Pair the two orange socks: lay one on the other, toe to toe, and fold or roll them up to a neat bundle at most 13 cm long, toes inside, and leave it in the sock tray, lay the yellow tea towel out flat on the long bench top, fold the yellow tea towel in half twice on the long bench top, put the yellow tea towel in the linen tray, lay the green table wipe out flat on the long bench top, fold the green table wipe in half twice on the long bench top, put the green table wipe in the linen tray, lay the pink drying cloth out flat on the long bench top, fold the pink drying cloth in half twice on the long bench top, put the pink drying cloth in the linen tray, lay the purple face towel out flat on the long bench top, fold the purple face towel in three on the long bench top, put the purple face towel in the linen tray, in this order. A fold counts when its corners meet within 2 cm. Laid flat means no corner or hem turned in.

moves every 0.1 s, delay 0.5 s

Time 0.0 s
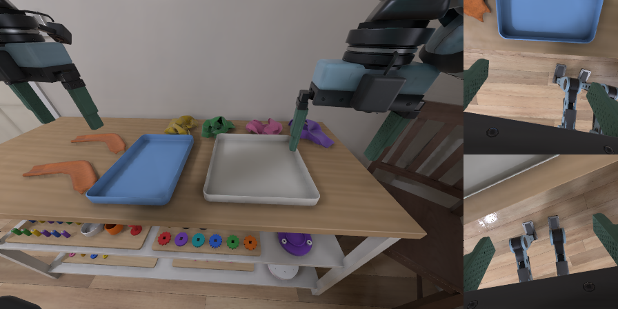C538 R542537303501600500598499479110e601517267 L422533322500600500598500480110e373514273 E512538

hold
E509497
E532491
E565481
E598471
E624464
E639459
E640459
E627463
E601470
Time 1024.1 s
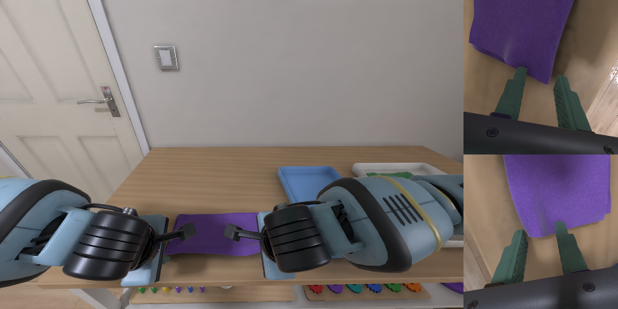C533 R523600304495592540495460592032e602541286 L459601302499592540506540408032e384529274 E500532

R504487521486503499534 L499488519487503500535
R497491521485502499500 L506491523485502499500
R491494520486501500527 L514493524486500499527
R489497515489500501500 L515496518489500499500
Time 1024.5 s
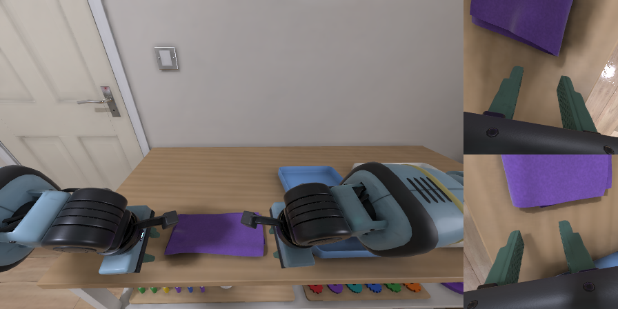C533 R531596305496595530495470595047e609538282 L451597303500596529505529404046e378527268 E500532

R490499509493500500500 L512499512493500500500
R493499504497500500500 L506500506497500500500
Re497496501
hold
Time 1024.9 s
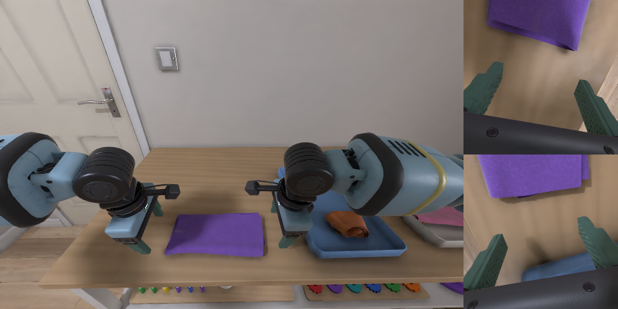C533 R532591313498599510498490600094e604537285 L452593312502600509502509400095e385526274 E500532

hold
hold
hold
R499500505500500500486 L502500499500500500485
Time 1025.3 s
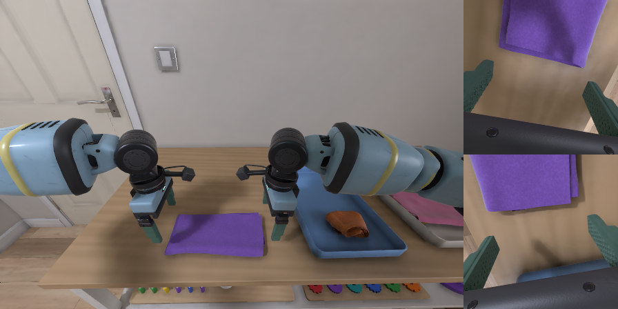C533 R528591317497600500498500600099e599537287 L457592316502600500502500400100e390526278 E500532

R497501510500500500471 L504500498500500500470
R495501511 L505501497
R494501511500500500474 L505502498500500500474
R494501511 L505502498
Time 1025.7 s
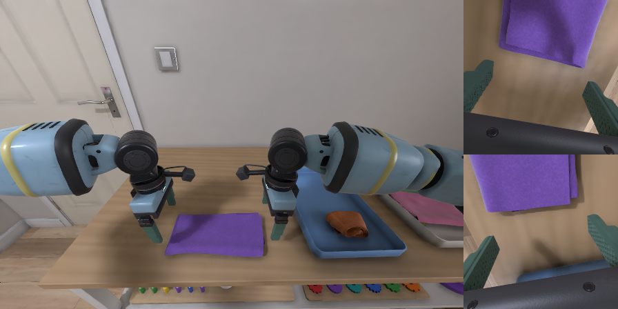C533 R528591317497600501498499600099e600537287 L456592316502600500502500400100e389527278 E500532

R495502511500500499478 L505503497500500501478
R495503511 L505504497
R495504510500500500480 L504504497500500500481
R494504509 L504505498
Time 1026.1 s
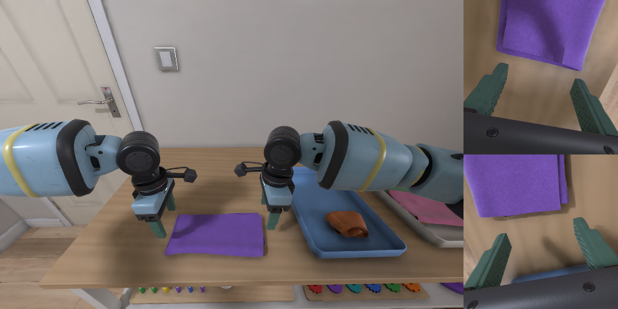C533 R526591322497600500498500600054e596538289 L459593315502600500502500400053e390527278 E500532

R493505509501500500489 L505506498500500500489e504498502
R494508509 L505507499
R495510507500500500491 L504506499500500500490
R496510506e493501502 L504507500
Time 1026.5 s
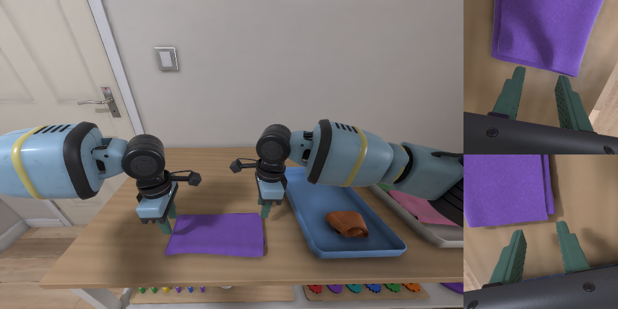C533 R524593326498600500498500600021e592538290 L460594314501600500502500400021e392527279 E500532

R496510505 L503509500
R497509503 L502508500
R499509501 L501507499
R501508501 L500507499
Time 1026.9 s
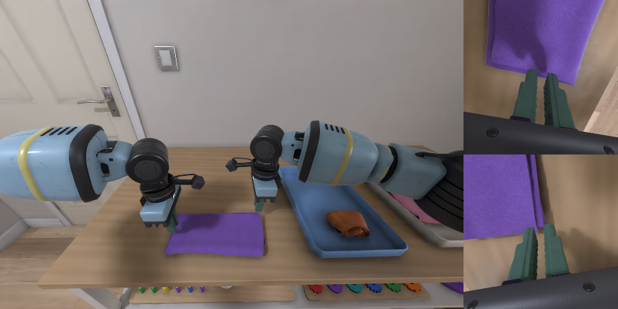C533 R521595330498600500498500600000e588540292 L462596313501600500502500400000e393526280 E500532

R501509501 L500507499
R500508502 L500507501
R499507503 L500507501
R500506503 L499506501
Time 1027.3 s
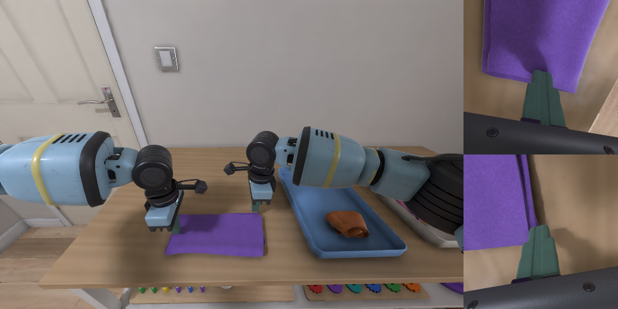C533 R520600331498600500498500600000e587541292 L463600313501600500502500400000e394528281 E500532

R500506503 L499505501
R500505502 L500504501
R500504502 L500504500
hold
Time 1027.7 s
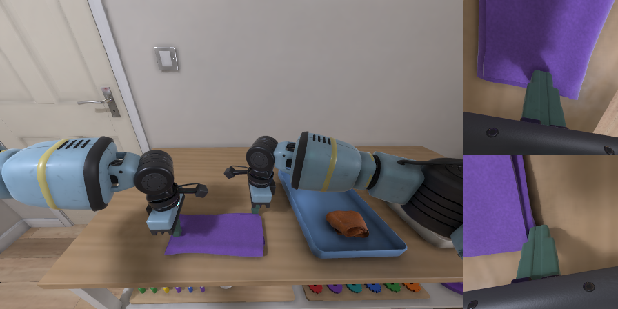C533 R520603332498600500499500600000e586543292 L463603314501600500502500400000e394530282 E500532

hold
hold
R500494500500500500514 L500496501500500500514
R500487499500500500513 L501492502500500500512
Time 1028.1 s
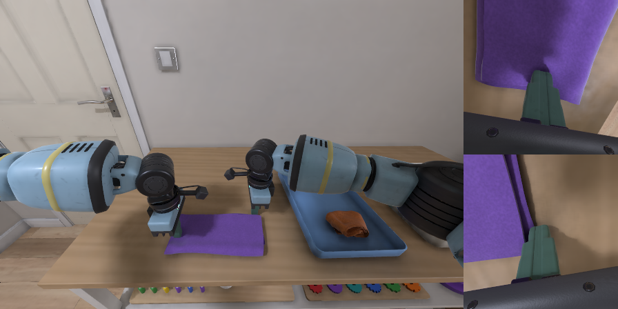C533 R520605333498600500498500600000e586545293 L463605314501600500502500400000e395531282 E500532

R501485499 L500490505
R502487498500500500507 L500490508500500500506
R503491497 L500492512
R504494496500500500514 L500495515500500500512
R504497495 L501497515
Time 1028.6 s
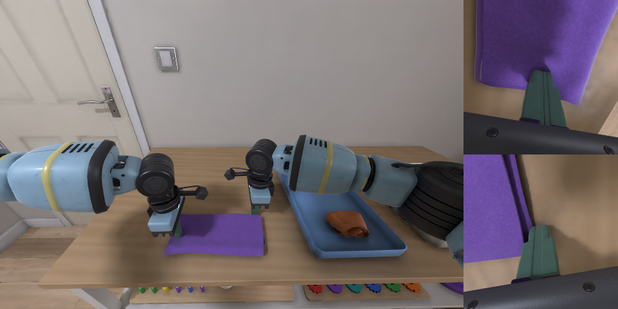C533 R520602333498600500498500600013e586544293 L463603314501600500502500400012e395530282 E500532

R502497495500500500521 L501498515500500500518
R502498494 L501500515
R502500494 L501501515e508499504
R501505495e503499499 L501505512
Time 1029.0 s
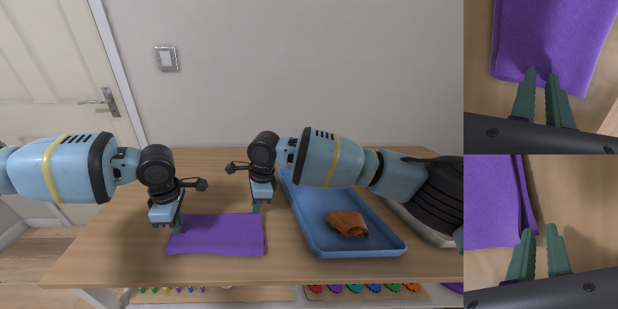C533 R521599332498600500498500600013e588542292 L463600318501600500502500400012e396529283 E500532

R500510496 L501510509
R500511498 L500511504
R500511499 L499509501
R499507499 L499506500
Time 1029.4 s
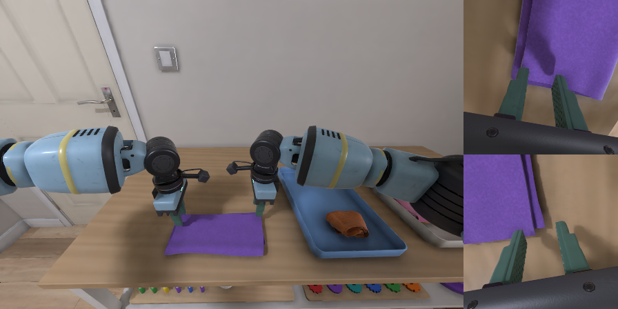C533 R523597330498600501498499600034e590541291 L464600325501600500502500400030e399530285 E500532

R499506499 L500505500
L500503500
hold
hold
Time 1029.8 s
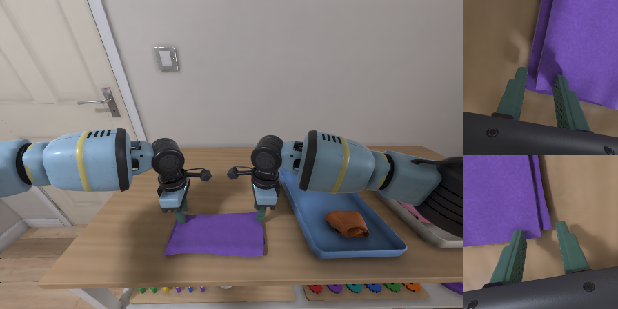C533 R523601328498600500499500600034e590543291 L464603328501600500502500400030e401532286 E500532

R500495500497500500500 L500497500496500500500
R500490500494500500500 L500493501491500500500
R500490500491500500500 L500494502489500500500
R500494499488500500500 L500497502488500500500
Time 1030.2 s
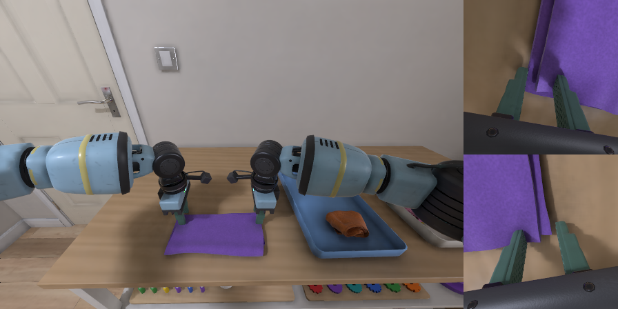C533 R522603328498600500498499600034e590543291 L464605328501600500502500400030e401532286 E500532

R500496499487500500500 L500499502487500500500
R499497499487500499494 L501499502487500500500
R500498499487500499500 L500499502488500500500
R500498499486500500500 L500499502488500500500
